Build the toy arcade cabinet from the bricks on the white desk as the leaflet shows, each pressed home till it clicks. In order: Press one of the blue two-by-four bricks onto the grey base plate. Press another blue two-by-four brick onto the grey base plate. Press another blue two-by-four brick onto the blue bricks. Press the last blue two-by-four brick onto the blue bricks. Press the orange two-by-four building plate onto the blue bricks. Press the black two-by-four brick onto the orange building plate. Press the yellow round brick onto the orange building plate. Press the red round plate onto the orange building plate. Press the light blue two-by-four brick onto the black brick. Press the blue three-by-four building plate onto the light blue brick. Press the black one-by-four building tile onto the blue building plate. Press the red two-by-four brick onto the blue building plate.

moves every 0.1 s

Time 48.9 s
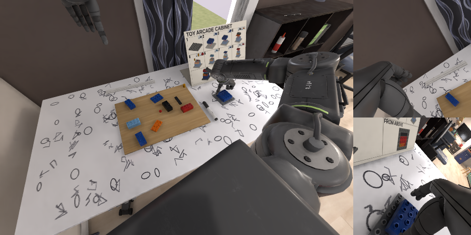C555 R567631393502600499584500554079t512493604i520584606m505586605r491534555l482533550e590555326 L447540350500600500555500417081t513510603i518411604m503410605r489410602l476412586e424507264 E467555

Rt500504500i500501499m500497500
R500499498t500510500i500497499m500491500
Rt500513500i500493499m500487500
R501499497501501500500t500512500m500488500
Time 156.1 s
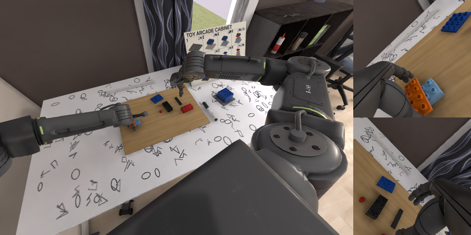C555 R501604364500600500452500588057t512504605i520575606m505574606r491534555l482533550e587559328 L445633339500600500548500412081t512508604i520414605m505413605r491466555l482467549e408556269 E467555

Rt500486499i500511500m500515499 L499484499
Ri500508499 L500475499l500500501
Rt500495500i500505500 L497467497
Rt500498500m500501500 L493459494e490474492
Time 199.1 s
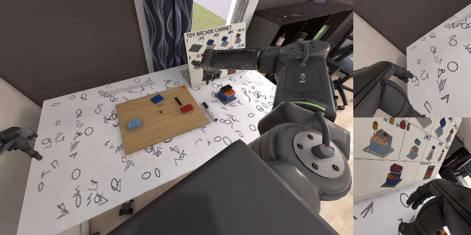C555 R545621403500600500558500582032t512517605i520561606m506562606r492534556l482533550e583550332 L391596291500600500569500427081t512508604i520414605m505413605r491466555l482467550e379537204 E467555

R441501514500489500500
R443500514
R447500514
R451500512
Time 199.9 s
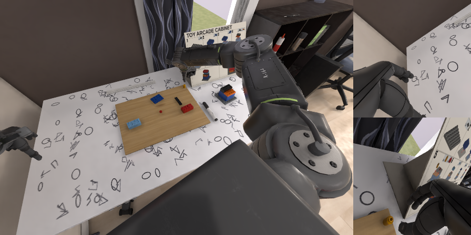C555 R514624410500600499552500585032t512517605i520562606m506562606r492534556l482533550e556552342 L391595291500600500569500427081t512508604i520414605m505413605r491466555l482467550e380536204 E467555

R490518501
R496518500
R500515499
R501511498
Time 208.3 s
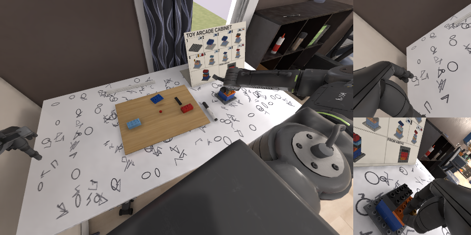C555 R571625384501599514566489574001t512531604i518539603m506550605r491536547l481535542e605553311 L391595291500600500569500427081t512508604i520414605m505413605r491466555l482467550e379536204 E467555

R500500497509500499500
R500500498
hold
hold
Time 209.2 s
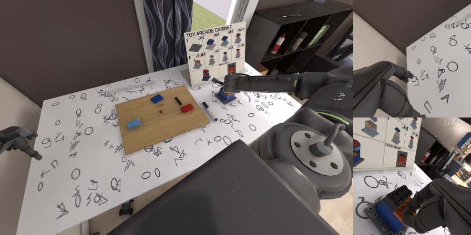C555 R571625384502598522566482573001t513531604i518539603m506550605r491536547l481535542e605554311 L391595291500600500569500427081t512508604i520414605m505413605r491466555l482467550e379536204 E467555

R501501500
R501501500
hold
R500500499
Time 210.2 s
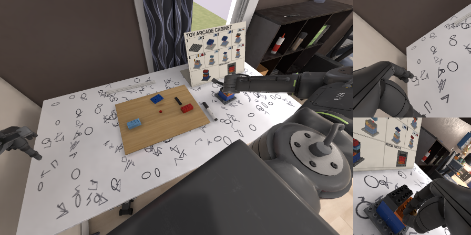C555 R571626384502598522566482573001t513531604i518539603m506550605r491536547l481535542e605554311 L391595291500600500569500427081t512508604i520414605m505413605r491466555l482467550e379536205 E467555

R500505498t502514495i500497499m498485493
R500506499t502516494i500496498m498484492
Rt502517493i499495498
R501504499t501517493
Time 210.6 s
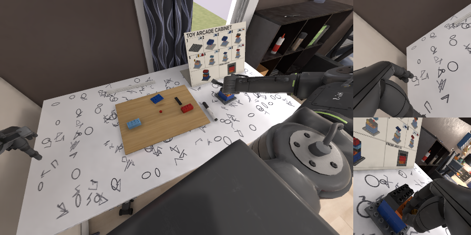C555 R571627384502598522566482573000t514533603i519539603m504547604r491536547l481535542e605554312 L391595291500600500569500427081t512508604i520414605m505413605r491466555l482467550e379536205 E467555

R501503499t501518492m501491496
Ri498492496
Rt500496502i501501501m501507505r500498509l501498508
Rt500499502m501502504
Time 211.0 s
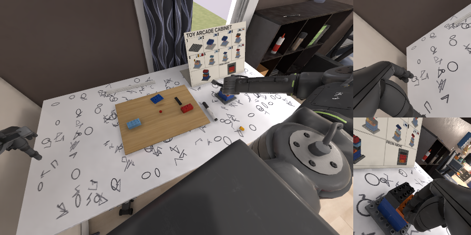C555 R571628384502598522566482573000t513535603i519541605m505540601r491535549l482534544e604554312 L391595291500600500569500427081t512508604i520414605m505413605r491466555l482467550e379536204 E467555

Rm500502504
Rt499503501
Rt500504499i499497499m500502501
Rt501513495i498493498m500498499r500500498l500500498
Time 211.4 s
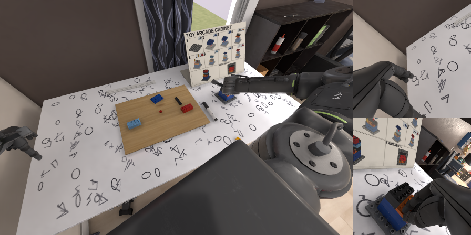C555 R571627384502598522566482573000t513534605i520542605m505540603r491534555l482533550e605554312 L391595291500600500569500427081t512508604i520414605m505413605r491466555l482467550e379536205 E467555

Rt502521491i497490496m499493497
Rt502521490i497489495m499492496r500500497
Rm500494497l501500498
Rt502514493i497491496m501497498r500500498
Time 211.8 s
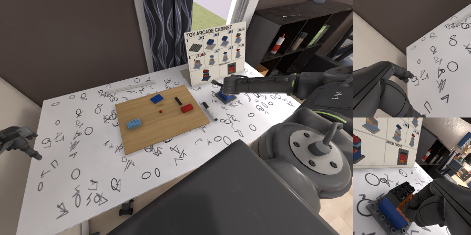C555 R571628384502598522566482573000t514540603i521541605m505537603r491534553l482533548e604554312 L391595291500600500569500427081t512508604i520414605m505413605r491466555l482467550e379536204 E467555

Rt500507497i497495498m500499500r500500498l501500498
Ri497495498r500500498l500500498
Rt500510496i497493497m499498499r500500498l500500498
Rt500512495i496492497m499497499r500500498l500500498
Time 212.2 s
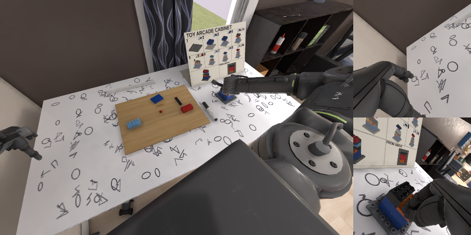C555 R571628384502598522566482573000t514539603i521542606m505537603r491534550l482533545e604554312 L391595291500600500569500427081t512508604i520414605m505413605r491466555l482467550e379536204 E467555

Rt501515493i496490496m499496498r500501498
Rl500501499
Rt502513494r500501499
Rt503516492i497490495m501496497r500501499l500501499
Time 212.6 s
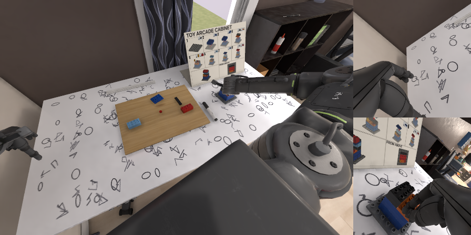C555 R571628384502598522566482573000t512540603i520541605m503536603r492535548l482534544e604554312 L391595291500600500569500427081t512508604i520414605m505413605r491466555l482467550e379536204 E467555

Rt503516492i496490495r500501499l500501499
Rm501496497r500501499
Ri497491496
Ri499489495
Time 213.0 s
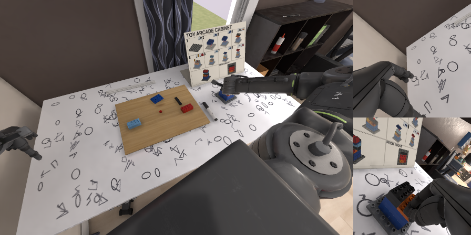C555 R571628384502598522566482573000t512542602i518542605m504536601r492536547l482535543e604554312 L391595291500600500569500427081t512508604i520414605m505413605r491466555l482467550e379536204 E467555

hold
hold
hold
hold
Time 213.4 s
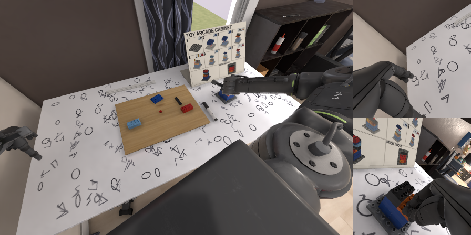C555 R571628384502598522566482573000t513543602i519540605m504536601r492536547l482535543e604554312 L391595291500600500569500427081t512508604i520414605m505413605r491466555l482467550e379536204 E467555

hold
hold
hold
hold
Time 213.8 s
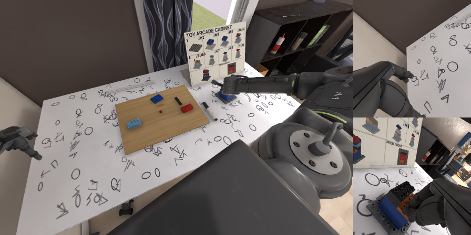C555 R571628384502598522566482573000t513543602i519540605m504536601r492536547l482535543e604554312 L391595291500600500569500427081t512508604i520414605m505413605r491466555l482467550e379536204 E467555

hold
hold
hold
hold
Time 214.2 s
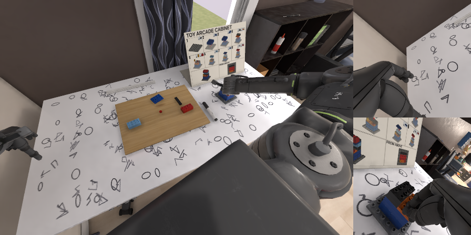C555 R571628384502598522566482573000t513543602i519540605m504536601r492536547l482535543e604554312 L391595291500600500569500427081t512508604i520414605m505413605r491466555l482467550e379536204 E467555

hold
hold
hold
hold
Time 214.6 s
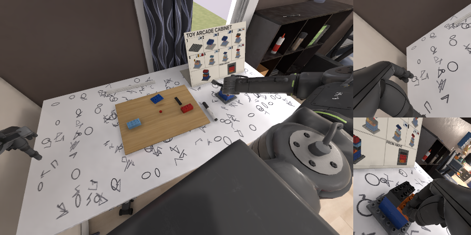C555 R571628384502598522566482573000t513543602i519540605m504536601r492536547l482535543e604554312 L391595291500600500569500427081t512508604i520414605m505413605r491466555l482467550e379536204 E467555

hold
hold
hold
hold
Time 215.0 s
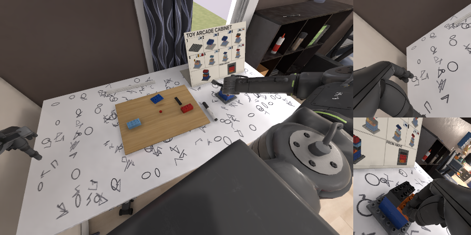C555 R571628384502598522566482573000t513543602i519540605m504536601r492536547l482535543e604554312 L391595291500600500569500427081t512508604i520414605m505413605r491466555l482467550e379536204 E467555

hold
hold
hold
hold
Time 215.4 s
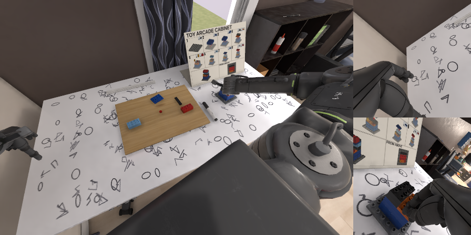C555 R571628384502598522566482573000t513543602i519540605m504536601r492536547l482535543e604554312 L391595291500600500569500427081t512508604i520414605m505413605r491466555l482467550e379536204 E467555

hold
R499496499
R499491498
R499483498
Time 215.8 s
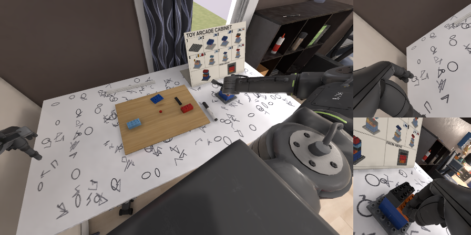C555 R571627384502598522566482573000t513543602i519540605m504536601r492536547l482535543e605554312 L391595291500600500569500427081t512508604i520414605m505413605r491466555l482467550e379536204 E467555

R502477497500501500500
R510475493499502500500
R518477487497503500500
R529484481493506501500
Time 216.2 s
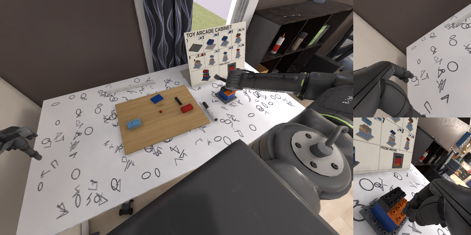C555 R573619382502598520567483572000t513543602i519540605m504536601r492536547l482535543e608553307 L391595291500600500569500427081t512508604i520414605m505413605r491466555l482467550e379536204 E467555

R536491476490508502500
R540496475488509503500
R538497476488509503500
R533498479490508502500e509492482
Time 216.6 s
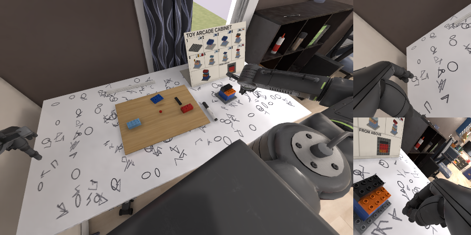C555 R585617374501600508574494567000t513543602i519540605m504536601r492536547l482535543e613553297 L390595291500600500569500427081t512508604i520414605m505413605r491466555l482467550e379536205 E467555

R527498482492507501500
R519498487e504489492
R513498491497503500500
R507499495498501500500
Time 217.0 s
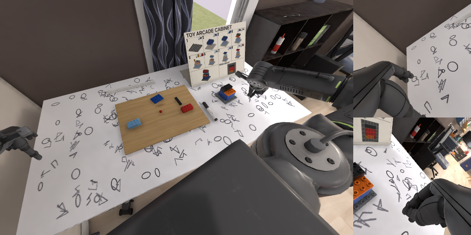C555 R593617370500600501578499563000t513543602i519540605m504536601r492536547l482535543e615551293 L390595291500600500569500427081t512508604i520414605m505413605r491466555l482467550e379536205 E467555

hold
hold
hold
E498500
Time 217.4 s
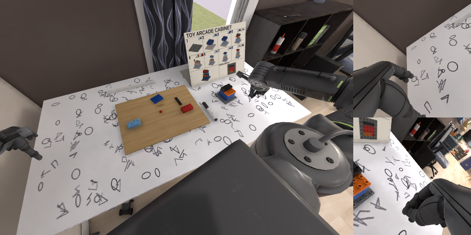C555 R594617369500600500578500562000t513543602i519540605m504536601r492536547l482535543e615550293 L390595291500600500569500427081t512508604i520414605m505413605r491466555l482467550e379536205 E467555

E483498
E454495
E419491
E388487
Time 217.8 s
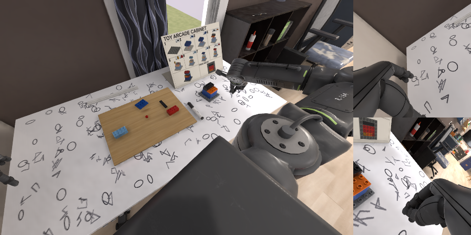C554 R573617381500600500568500573000t513543602i519540605m504536601r492536547l482535543e605551308 L383596274500600500579500438081t512508604i520414605m505413605r491466555l482467550e385537187 E458554

E368485
E363485
R501499499 E374486
E400489
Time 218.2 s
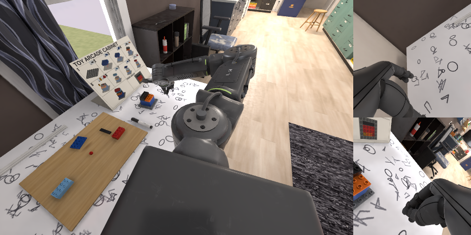C550 R476619394500600500514500599000t513543602i519540605m504536601r492536547l482535543e543552353 L381597198500600500600500494081t512508604i520414605m505413605r491466555l482467550e432538127 E423550

E436493
hold
hold
hold
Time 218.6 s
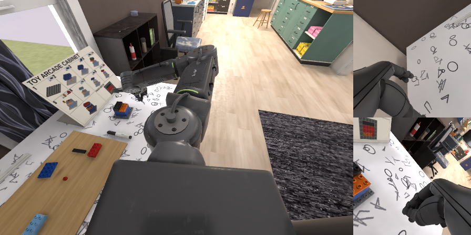C549 R450619388500600500498500600000t513543602i519540605m504536601r492536547l482535543e523552358 L388597179500600500599500511081t512508604i520414605m505413605r491466555l482467550e450538117 E414549

hold
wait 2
R505498500
R509498502e506494498 Le500500500
R517498503
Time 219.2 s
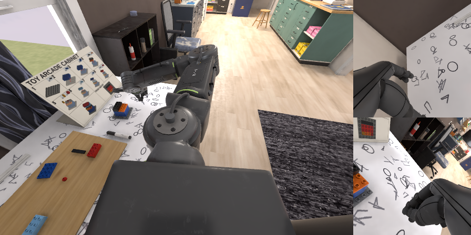C549 R451619388500600500498500600000t513543602i519540605m504536601r492536547l482535543e524552358 L388597179500600500599500511081t512508604i520414605m505413605r491466555l482467550e450538117 E414549

R524499504e515488494
R534499505500503500500e522483491 Le500503500
R543499507500506500500
R553499508500511500500
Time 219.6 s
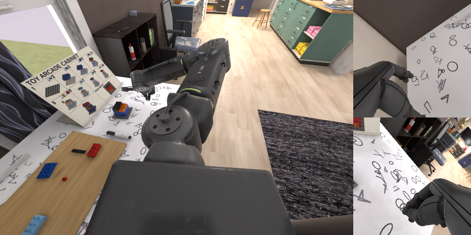C549 R462618390500600500501500600000t513543602i519540605m504536601r492536547l482535543e531546355 L388597179500600500599500511081t512508604i520414605m505413605r491466555l482467550e450538117 E414549

R559499509500515500500
R561500508500518500500
R561501507500520500500e524481483
R560500508500521500500
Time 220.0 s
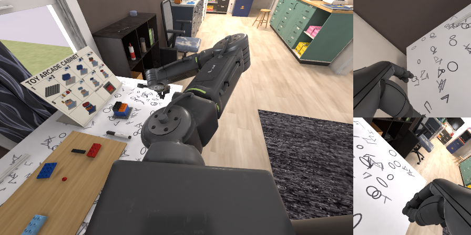C549 R482619393499600500522500598000t513543602i519540605m504536601r492536547l482535543e541542349 L388597179500600500599500511081t512508604i520414605m505413605r491466555l482467550e450539117 E414549

R559498509500522499500
R559499509500522499500e515482485
R559499509500522499500e511480486
R559499510500522500500
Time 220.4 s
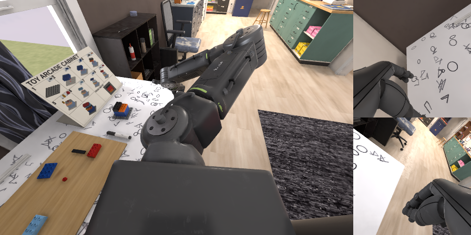C549 R502619397500600500546500589000t513543602i519540605m504536601r492536547l482535543e547536344 L388597179500600500599500511081t512508604i520414605m505413605r491466555l482467550e450538117 E414549

R558498511500521500500
R556498511500519500500
R551499510500516499500
R544500508500512499500
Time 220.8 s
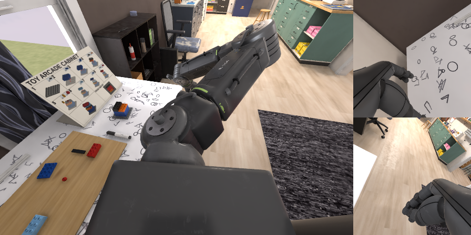C549 R520619401500600500563501577000t513543602i519540605m504536601r492536547l482535543e551533339 L388597179500600500599500511081t512508604i520414605m505413605r491466555l482467550e450538117 E414549

R537500506500509499500
R528499504501506500500
R520499503501504500500
R512499501
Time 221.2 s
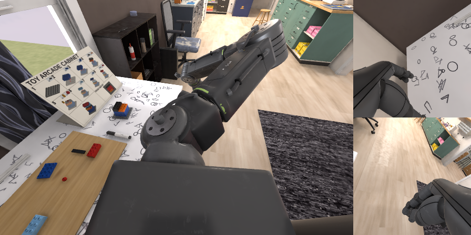C549 R529619402500600500569500573000t513543602i519540605m504536601r492536547l482535543e553532337 L388597179500600500599500511081t512508604i520414605m505413605r491466555l482467550e450538117 E414549

hold
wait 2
E501500
E509500
E525500
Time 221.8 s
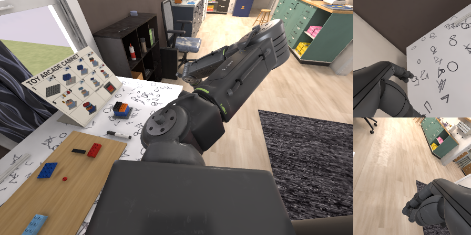C549 R531619402500600500570500572000t513543602i519540605m504536601r492536547l482535543e554532336 L388597180500600500599500510081t512508604i520414605m505413605r491466555l482467550e449538118 E414549

E546500
E570500
E593500
E615500
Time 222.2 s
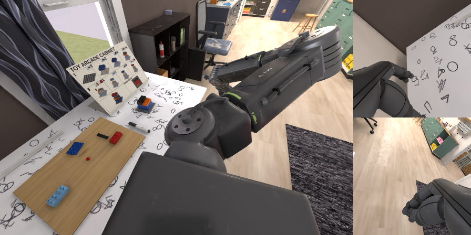C549 R571619390500600500585500553000t513543602i519540605m504536601r492536547l482535543e578532320 L378597209500600500599500486081t512508604i520414605m505413605r491466555l482467550e423538134 E429549

E634500
E651500
E665500
E677500
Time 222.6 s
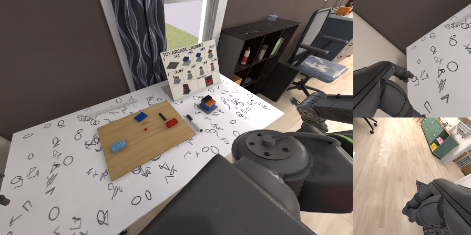C549 R648619323500600500600500496000t513543602i519540605m504536601r492536547l482535543e614532262 L387597283500600500573500432081t512508604i520414605m505413605r491466555l482467550e381538195 E463549

E685500
E690500
E691500
E688500
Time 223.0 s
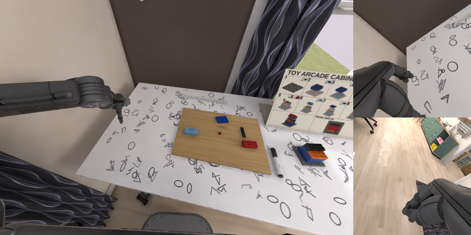C549 R669619192500600500567500426000t513543602i519540605m504536601r492536547l482535543e602532173 L457597349500600500503500400081t512508604i520414605m505413605r491466555l482467550e391538292 E508549

E682500
E672500
E660500
E644500
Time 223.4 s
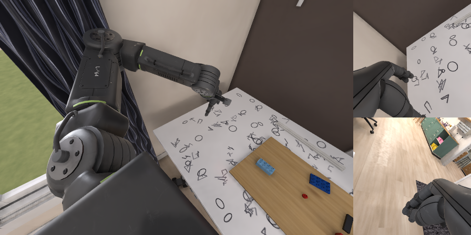C549 R597619088500600500499500400000t513543602i519540605m504536601r492536547l482535543e535532120 L548597348500600500435500424081t512508604i520414605m505413605r491466555l482467550e461538351 E551549

E626500
E605500
E583500
E559500
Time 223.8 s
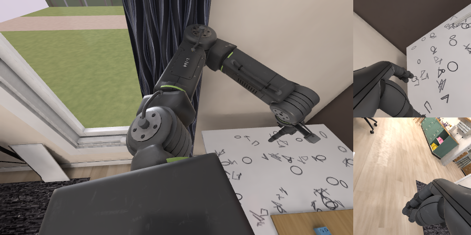C549 R518619060500600500452500412000t513543602i519540605m504536601r492536547l482535543e478532118 L597597313500600500407500464081t512508604i520414605m505413605r491466555l482467550e521538356 E579549

hold
hold
hold
hold
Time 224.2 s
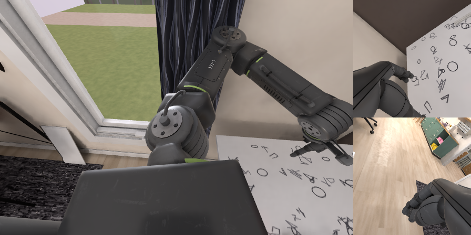C549 R498619060500600500442500418000t513543602i519540605m504536601r492536547l482535543e465532121 L606597301500600500403500475081t512508604i520414605m505413605r491466555l482467550e536538353 E586549

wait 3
R503499502500499500500i497491496 L499500497
R508499505500498500500t502504497i499499499m501504501r500500501l500500501 L499500492500502499500
R515499509500496500500t500485502i501512502m500518504r500497503l500499503 L499500484500504498500
R523498513500493500500t500472503i502520500m501527504r500498507l501498506 L499499478500506497500
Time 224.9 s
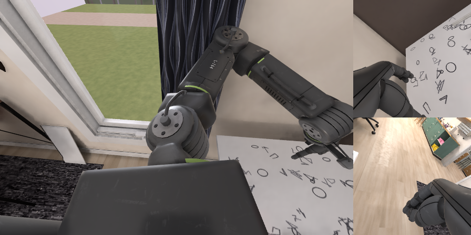C549 R500618061500600500444500417000t513542601i520545606m504538601r492535549l482535544e466532121 L606597299501600501403501477081t512508604i520414605m505413605r491466555l482467550e537538352 E586549

R531497519500490500500t499471503i501517500m501524504 L498499472500509495500
R539496524500487500500t499481501i500514499m501515501r500500504l500499503 L498499469500511494500
R546496528500483500500t500492500e508501494 L497499467500513494500
R551496531501480500500r500500501l500500501 L497499467500513493500
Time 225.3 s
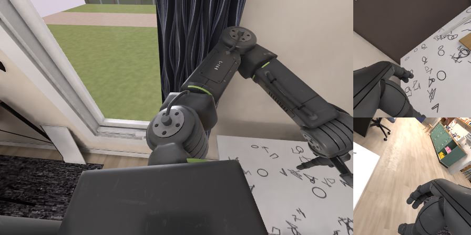C549 R512617068500600499456499410037t512514604i520564605m505564605r492534555l482533549e468531120 L606597289506600501401506488081t512508604i520414605m505413605r491466555l482467550e541538350 E586549

R552496533501478500500 L496499467500513493500
R550495534501478500500 L496500468500513493500e514499490
R547494532500478499500 L497501470500512494500
R545494530500477499500 L499500473500510495500
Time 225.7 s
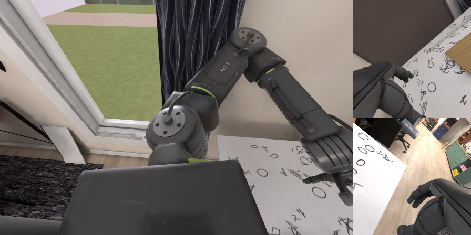C549 R529616079499600500479500402040t512513604i520565605m506565605r492534555l482533550e472531117 L605597278514599500401514503081t512508604i520414605m505413605r491466555l482467550e546538347 E586549

R543495528500477499500 L500500478500507497500
R542496527500477500500 L499500483499504498500
R540497528501477500500 L499501490
R538497528501477499500e513507492
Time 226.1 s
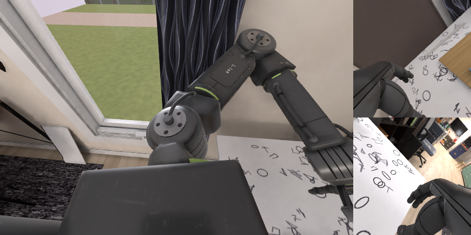C549 R544615088499600500506500400040t512513604i520565605m506565605r492534555l482533550e477532114 L605597271517599499402517509081t512508604i520414605m505413605r491466555l482467550e550538344 E586549

R535498531501477499500
R533499532500477499500
R532499534500477499500
R531499534500477500500 L499499501
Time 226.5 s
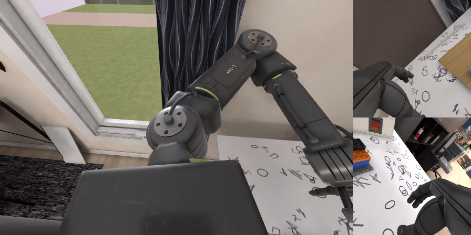C549 R555614098500600500532500405040t512513604i520565605m506565605r492534555l482533550e482534111 L605597271517599498402517509081t512508604i520414605m505413605r491466555l482467550e550538343 E586549

R530499535500477500500
R529500536500477500500
R527501537500478499500
R525502538501478499500
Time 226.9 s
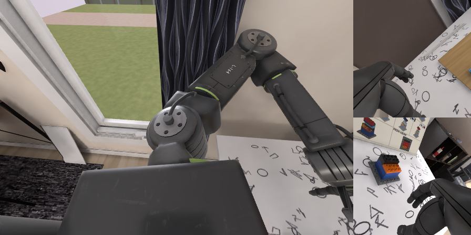C549 R566614110499600499556500417040t512513604i520565605m506565605r492534555l482533550e488536108 L605597271517599498402517509081t512508604i520414605m505413605r491466555l482467550e550538344 E586549

R523502539501478499500
R522502541501477500500
R522502541500477500500
R523502540500477500500
